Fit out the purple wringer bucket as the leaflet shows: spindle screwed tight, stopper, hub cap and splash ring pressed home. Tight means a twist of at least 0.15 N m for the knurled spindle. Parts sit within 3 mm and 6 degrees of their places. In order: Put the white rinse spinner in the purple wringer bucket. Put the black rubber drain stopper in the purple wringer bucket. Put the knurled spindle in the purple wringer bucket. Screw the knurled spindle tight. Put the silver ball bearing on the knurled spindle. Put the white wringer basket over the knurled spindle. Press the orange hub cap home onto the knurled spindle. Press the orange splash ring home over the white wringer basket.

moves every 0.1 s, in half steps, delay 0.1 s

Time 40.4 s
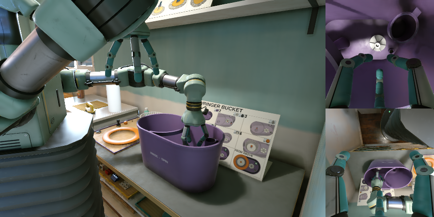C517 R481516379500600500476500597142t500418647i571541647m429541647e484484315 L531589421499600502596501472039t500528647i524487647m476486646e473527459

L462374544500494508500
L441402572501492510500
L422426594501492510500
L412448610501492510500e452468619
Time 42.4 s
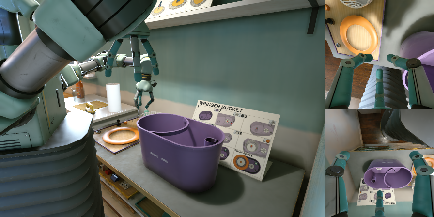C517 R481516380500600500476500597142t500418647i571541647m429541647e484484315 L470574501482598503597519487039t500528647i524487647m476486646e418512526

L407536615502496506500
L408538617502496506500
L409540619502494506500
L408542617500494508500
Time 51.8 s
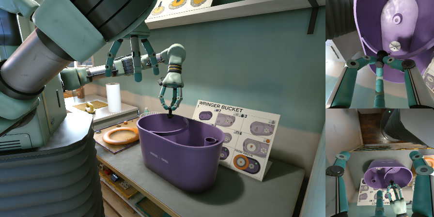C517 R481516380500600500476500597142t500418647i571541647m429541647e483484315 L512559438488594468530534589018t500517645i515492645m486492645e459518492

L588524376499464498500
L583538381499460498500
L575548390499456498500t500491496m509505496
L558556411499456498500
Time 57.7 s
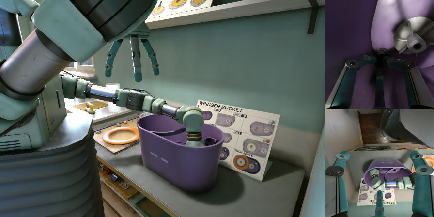C517 R482516379500600500476500597142t500418647i571541647m429541647e483484315 L535622405506596472489529595017t500517645i515492645m486492645e470555456

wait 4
Li490506495
hold
hold
Lt500495498i495503498m505503498
Lt500501500i500501500m501500500
Lt500502500i501499500m499499500
L497496503t500502500i502499500m498499500
hold
hold
L494486502
L494466502
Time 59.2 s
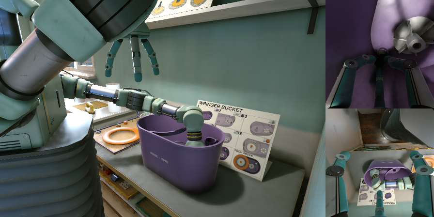C517 R481516379500600500476500597142t500418647i571541647m429541647e483484315 L535622405506596472489529595023t500519646i517490646m484490646e470555456

L494436502t500501500e504474507
L497406503t500502500i501499500m498499500
L495378505t500502501i502499501m498499501
L495360505t500502501m498499501
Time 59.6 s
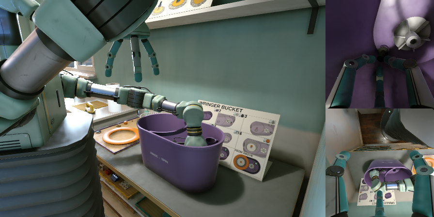C517 R482516379500600500476500597142t500418647i571541647m429541647e484484315 L535614405507596472490529595024t500520646i517490646m483490646e471552458

L493348506m498499501
L493342506t500501500i501499500
L493348504
L494360502
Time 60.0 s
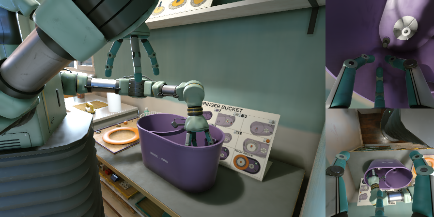C517 R482516379500600500476500597142t500418647i571541647m429541647e484484315 L535593406507596472489529595028t500522647i519489647m481489647e472539462

L496384499
L498408499
L498436499
hold
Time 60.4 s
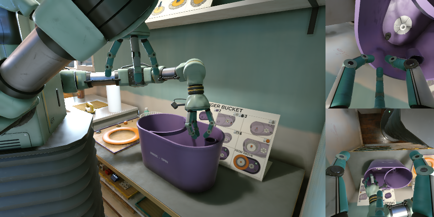C517 R481516379500600500476500597142t500418647i571541647m429541647e484483315 L535574406507596472489529595029t500522646i520489647m481489647e472527461

hold
L497492503
hold
hold
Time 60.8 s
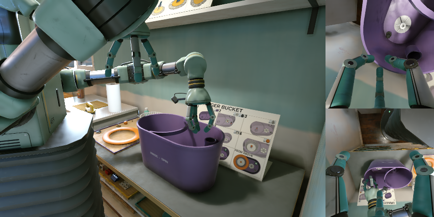C517 R482516379500600500476500597142t500418647i571541647m429541647e484483315 L535570406506596472490529595029t500522646i520489647m481489647e472524460

L496496501
B498504495
B494515482
B488530464
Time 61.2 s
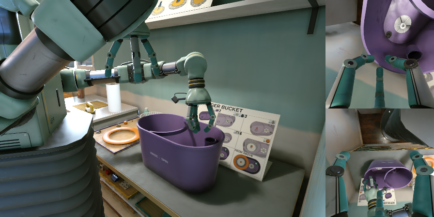C517 R481516379499600500477500597142t500418647i571541647m429541647e483483315 L535570405506596472490529595029t500522646i520489647m481489647e472524460

B483542449
B480549441
B480549442
B483542451
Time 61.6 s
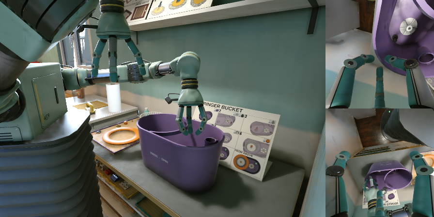C517 R467515382500600500491500600142t500418647i571541647m429541647e464483318 L524569399502596471504529596029t500522646i520489647m481489647e471524464

B489528467
B495512485
hold
hold
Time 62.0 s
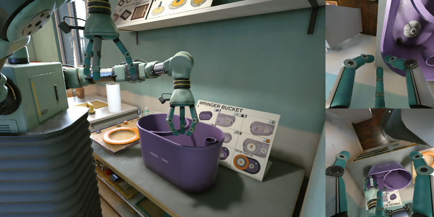C517 R461516385500600499499501600142t500418647i571541647m429541647e448484320 L519569398500596471512529595029t500522646i520489647m481489647e471524463

hold
hold
hold
hold
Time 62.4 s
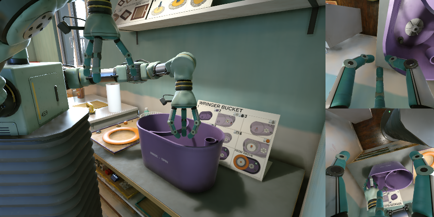C517 R461516382500600500499500600142t500418647i571541647m429541647e448483320 L519570396500596471512529595029t500522646i520489647m481489647e471524464

hold
hold
hold
hold
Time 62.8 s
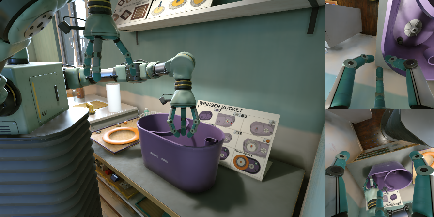C517 R461516383500600500499500600142t500418647i571541647m429541647e448483320 L519570396500596471512529595029t500522646i520489647m481489647e471524464

hold
hold
hold
L491496519502494499500t500505500i504498500m495497500
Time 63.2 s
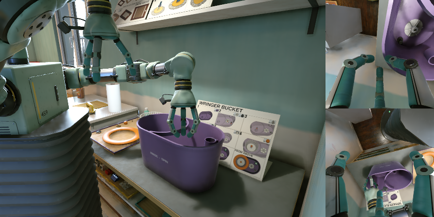C517 R461516383500600500499500600142t500418647i571541647m429541647e448483320 L519569396500596471512529595029t500522646i520489647m481489647e471524464

L482496540504488501500t500508500i506496500m493496500
L471496576508484500500i506497500
L463496606508482500500t500503500m497498500
L455496631508484500500
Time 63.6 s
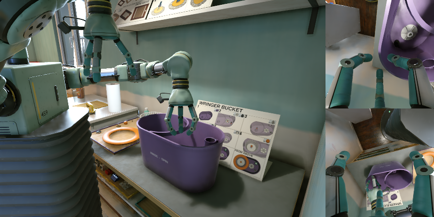C517 R461516383500600500499500600142t500418647i571541647m429541647e448483320 L517569402501596474506526596043t500530647i525486647m475485647e471524469

L453496644506484500500
L451498646507486502500
L449498645505488503500
L448498643505488503500
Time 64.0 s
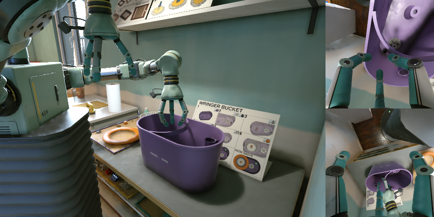C517 R461516383500600500499500600142t500418647i571541647m429541647e448484320 L511569424504597477498523597044t500530647i526485647m474485647e468524491

L448496643505490503500
L449496645505490503500
L449496645505490503500
L449496645505490503500
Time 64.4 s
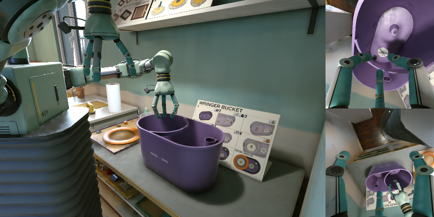C517 R461516383500600500499500600142t500418647i571541647m429541647e448484320 L503569446504598480493521598044t500530647i526485647m474485647e461524511

L447498644504490501500
L445500646504490501500
L445504646504490501500
L446506648505492503500
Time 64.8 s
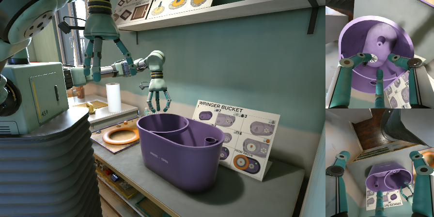C517 R461516383500600500499500600142t500418647i571541647m429541647e448484320 L496569468505598482487519597044t500530647i526485647m474485647e449524528

L447506646505492503500
L450506643505492503500
L452506640505490503500
L454508640506490500500
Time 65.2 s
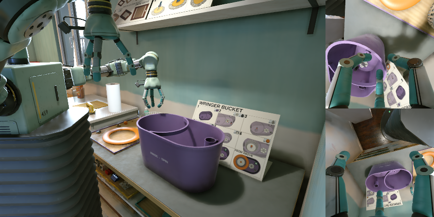C517 R461516384500600500499500600142t500418647i571541647m429541647e448484320 L489571491505599484483516597044t500530647i526485647m474485647e434525542

L454512640506490500500
L454514640504492501500
L452516642505492503500
L452516642505490503500
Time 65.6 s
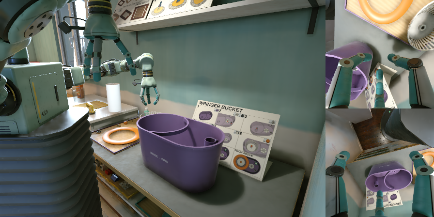C517 R461516384500600500499500600142t500418647i571541647m429541647e448484320 L482573513505599487478514596044t500530647i526485647m474485647e419526551

L452516640505490503500
L454516640504490501500
L454518641504490501500
L453522644505490503500
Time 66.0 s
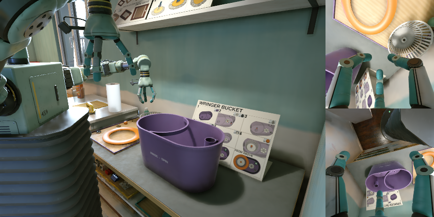C517 R461516384500600500499500600142t500418647i571541647m429541647e448484320 L476576535505599489473512595044t500530647i526485647m474485647e406527556

L451524644507490502500
L449526645507490502500
L448528643507490502500
L450528643507490502500
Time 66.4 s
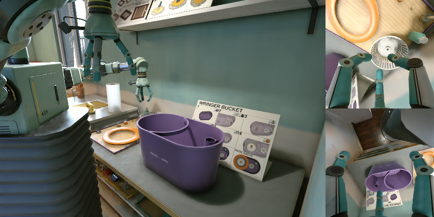C517 R461516384500600500499500600142t500418647i571541647m429541647e448484320 L469580557504600491468510594044t500530647i526485647m474485647e397529559

L454530640507490502500
L453534638507488502500
L453540636507488502500
L454550633507486502500
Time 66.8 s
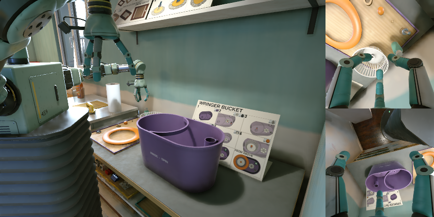C517 R461516384500600500499500600142t500418647i571541647m429541647e448484320 L462585579503600494462507592044t500530647i526485647m474485647e394530559

L456558626507486502500
L462566610507484504500
L467568590507484504500
L476564563507486502500
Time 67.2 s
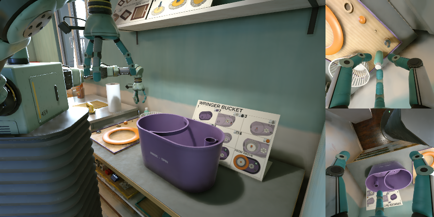C517 R461516384500600500499500600142t500418647i571541647m429541647e448484320 L456595599502600497455504589044t500530647i526485647m474485647e397531559

L484554538507488502500
L490536517
hold
hold
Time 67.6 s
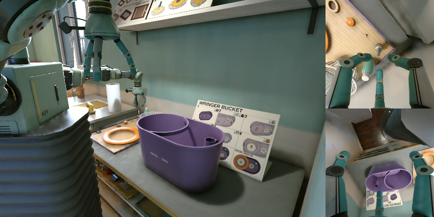C517 R461516384500600500499500600142t500418647i571541647m429541647e448484320 L454603605500600499450501587044t500530647i526485647m474485647e402535557

R497498497
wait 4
L498496494
L498494492
L498494492
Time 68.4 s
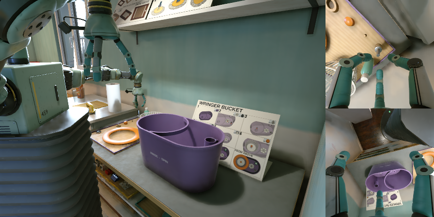C517 R461516384500600500499500600142t500418647i571541647m429541647e448484320 L454604605500600500450500586044t500530647i526485647m474485647e402535557

hold
hold
hold
L498514494
L498534492
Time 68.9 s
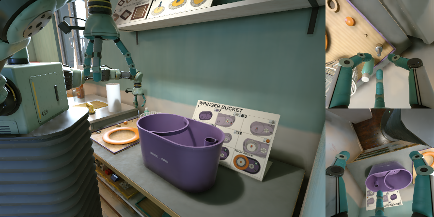C517 R461516384500600500499500600142t500418647i571541647m429541647e448484320 L454604605500600500450500586044t500530647i526485647m474485647e402535557

L497562490e517518495
L495582491
L494588493
L495584495
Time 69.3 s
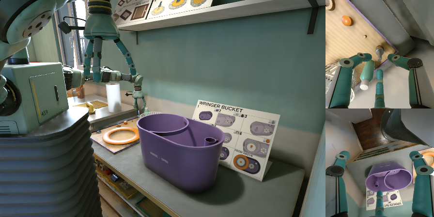C517 R461516384500600500499500600142t500418647i571541647m429541647e448484320 L454611604500600500450500586044t500530647i526485647m474485647e403537557

L493568498
L495550497
L496528499
hold
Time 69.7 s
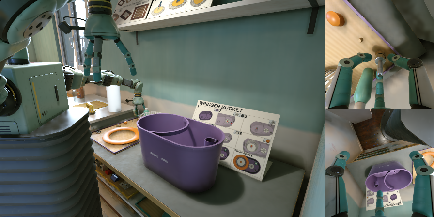C517 R461516384500600500499500600142t500418647i571541647m429541647e448484320 L453623604500600500450500586044t500530647i526485647m474485647e406542556

hold
L497498497
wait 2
L499498496t500496500i496502500m504502500
L501498496t500489500i490506500m510506500
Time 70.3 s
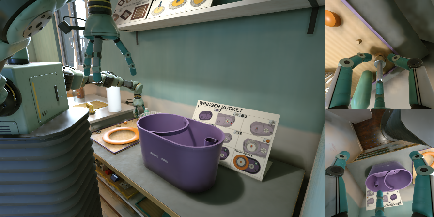C517 R461516384500600500499500600142t500418647i571541647m429541647e448484320 L453626604500600500450500586044t500530647i526485647m474485647e407543555

Lt500497499i495502499m505503499
Lt500498500i498501500m502501500
Lt500499500i499501500m501501500
Lt500493499i493504498m507504498
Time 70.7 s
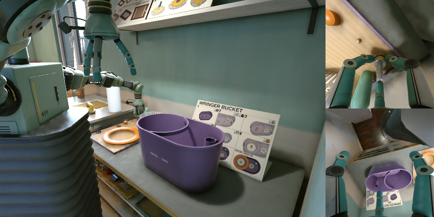C517 R461516384500600500499500600142t500418647i571541647m429541647e448484320 L454626604500600500450500586030t500524646i520488646m481489646e408544555

Lt500498500i498501500m502502500
Lt500498499i497501499m503502499
Lt500494498i493504497m507504497
Lt500490495i487507493m513508493
